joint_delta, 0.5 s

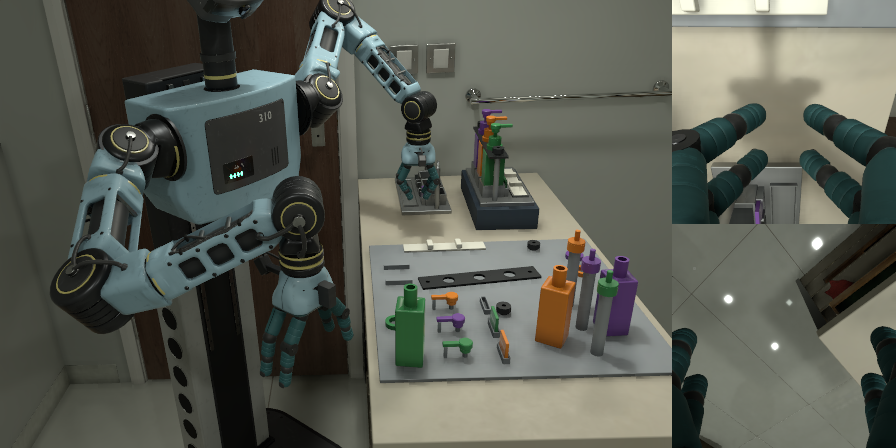R joints 55 45 -44 104 70 -114 -44, 471 -231 187, 0 0 -100, 0 100 0, 112, tips 19 -66 131, 19 66 131, -19 66 131, -19 -66 131. L joints 41 139 -80 135 100 -48 36, 177 484 119, -1 0 -100, -77 -64 0, 24, tips 19 20 131, 19 -20 131, -19 -20 131, -19 20 131. Torso joints 727. Base. Camera 987 -733 720, -61 67 -43, 76 65 -4

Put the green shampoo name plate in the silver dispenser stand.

R500500501500501500500500 L452286705507421378784501t500500500i500500500m500499500r500501500 B500500500
